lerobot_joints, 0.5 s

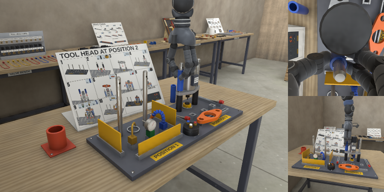R joints 114 33 -128 93 -66 19 -44, 839 -270 978, -2 -1 -100, -98 -19 2, 14, tips 0 -19 176, 15 18 178, -15 18 178. Torso joints 713. Base. Camera 180 291 1213, 80 -48 -36, -51 -86 0
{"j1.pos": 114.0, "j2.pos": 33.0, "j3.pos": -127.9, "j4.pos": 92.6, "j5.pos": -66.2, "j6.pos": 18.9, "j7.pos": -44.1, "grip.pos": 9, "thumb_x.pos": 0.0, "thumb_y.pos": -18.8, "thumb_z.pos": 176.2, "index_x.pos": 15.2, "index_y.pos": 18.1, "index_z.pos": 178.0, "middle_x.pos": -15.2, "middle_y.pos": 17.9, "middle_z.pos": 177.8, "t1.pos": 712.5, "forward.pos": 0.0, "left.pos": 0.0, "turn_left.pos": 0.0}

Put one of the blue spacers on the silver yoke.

{"j1.pos": 113.5, "j2.pos": 33.1, "j3.pos": -128.0, "j4.pos": 92.6, "j5.pos": -65.6, "j6.pos": 18.3, "j7.pos": -43.9, "grip.pos": 0, "thumb_x.pos": 0.0, "thumb_y.pos": -11.2, "thumb_z.pos": 173.5, "index_x.pos": 15.2, "index_y.pos": 11.8, "index_z.pos": 175.9, "middle_x.pos": -15.2, "middle_y.pos": 12.8, "middle_z.pos": 176.4, "t1.pos": 712.2, "forward.pos": 0.0, "left.pos": -0.1, "turn_left.pos": 0.0}
